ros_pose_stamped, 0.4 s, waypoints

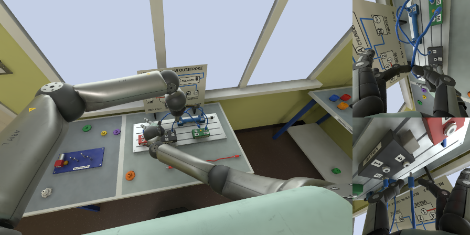R 628 5 113, 62 -13 -77, 48 84 25, 29, tips 0 -25 145, 23 102 130, 0 22 146, -23 102 129. L 603 -112 293, 51 -15 -85, -81 25 -53, 1, tips 0 11 129, 23 -82 143, 0 -7 131, -23 -82 143. Base. Camera 131 -14 846, 61 -11 -79, -18 -98 0
right_pose: {position: {x: 0.6278, y: 0.0046, z: 0.1126}, orientation: {x: 0.281, y: 0.899, z: 0.035, w: 0.334}}
right_gripper: {position: 0.0289}
right_thumb: {thumb_x: 0.0000, thumb_y: -0.0245, thumb_z: 0.1445}
right_index: {index_x: 0.0230, index_y: 0.1016, index_z: 0.1301}
right_middle: {middle_x: 0.0000, middle_y: 0.0221, middle_z: 0.1463}
right_ring: {ring_x: -0.0230, ring_y: 0.1023, ring_z: 0.1294}
left_pose: {position: {x: 0.6032, y: -0.1116, z: 0.2926}, orientation: {x: -0.573, y: 0.772, z: -0.221, w: 0.164}}
left_gripper: {position: 0.0005}
left_thumb: {thumb_x: 0.0000, thumb_y: 0.0110, thumb_z: 0.1286}
left_index: {index_x: 0.0230, index_y: -0.0821, index_z: 0.1430}
left_middle: {middle_x: 0.0000, middle_y: -0.0072, middle_z: 0.1306}
left_ring: {ring_x: -0.0230, ring_y: -0.0819, ring_z: 0.1433}
base: {forward: 0.0000, left: 0.0000, turn_left: 0.000}

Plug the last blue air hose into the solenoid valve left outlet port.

right_pose: {position: {x: 0.6302, y: 0.0045, z: 0.1125}, orientation: {x: 0.280, y: 0.899, z: 0.035, w: 0.335}}
right_gripper: {position: 0.0214}
right_thumb: {thumb_x: 0.0000, thumb_y: -0.0205, thumb_z: 0.1445}
right_index: {index_x: 0.0230, index_y: 0.1034, index_z: 0.1291}
right_middle: {middle_x: 0.0000, middle_y: 0.0181, middle_z: 0.1463}
right_ring: {ring_x: -0.0230, ring_y: 0.1020, ring_z: 0.1293}
left_pose: {position: {x: 0.6031, y: -0.1116, z: 0.2928}, orientation: {x: -0.573, y: 0.772, z: -0.221, w: 0.164}}
left_thumb: {thumb_x: 0.0000, thumb_y: 0.0079, thumb_z: 0.1270}
left_index: {index_x: 0.0230, index_y: -0.0816, index_z: 0.1432}
left_middle: {middle_x: 0.0000, middle_y: -0.0016, middle_z: 0.1271}
left_ring: {ring_x: -0.0230, ring_y: -0.0818, ring_z: 0.1434}
base: {forward: -0.0001, left: -0.0001, turn_left: 0.000}
